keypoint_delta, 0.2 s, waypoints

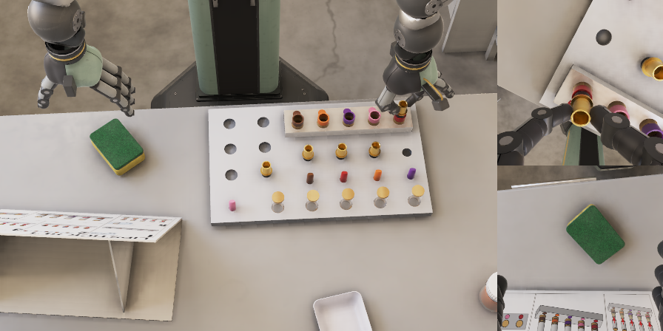R -302 1178 739, 0 100 0, 100 0 3, 126, tips 0 -75 145, 23 74 147, 0 74 147, -23 74 147. L 259 1267 779, 5 100 2, -89 5 -46, 12, tips 0 17 144, 23 -85 142, 0 -13 147, -23 -88 141. Base. Camera 2255, -2 89 46, 100 2 0

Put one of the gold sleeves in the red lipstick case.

R500500500500500500500500500 L500508500511499506489500495t500496499i500500500m500507498r500496497 B500500500
